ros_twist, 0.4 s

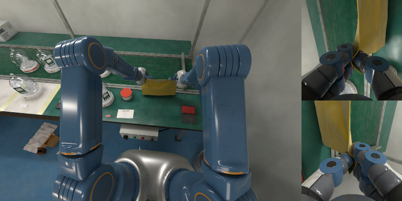R 641 -114 249, 66 21 -73, 74 1 67, 0, tips 0 -5 116, 18 7 119, -17 10 120. L 642 110 249, 65 -21 -73, -74 0 -67, 0, tips 0 11 118, 16 -5 118, -17 -4 118. Camera 51 7 848, 56 6 -83, 10 -99 0

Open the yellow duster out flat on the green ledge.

right_twist: {linear: {x: -0.002, y: 0.002, z: -0.001}, angular: {x: 0.00, y: 0.00, z: 0.00}}
right_gripper: {position: 0.000}
right_thumb: {thumb_x: 0.000, thumb_y: 0.000, thumb_z: 0.000}
right_index: {index_x: 0.000, index_y: 0.000, index_z: 0.000}
right_middle: {middle_x: 0.000, middle_y: 0.000, middle_z: 0.000}
left_twist: {linear: {x: 0.000, y: 0.000, z: 0.000}, angular: {x: 0.00, y: 0.00, z: 0.00}}
left_gripper: {position: 0.000}
left_thumb: {thumb_x: 0.000, thumb_y: 0.000, thumb_z: 0.000}
left_index: {index_x: 0.000, index_y: 0.000, index_z: 0.000}
left_middle: {middle_x: 0.000, middle_y: 0.000, middle_z: 0.000}
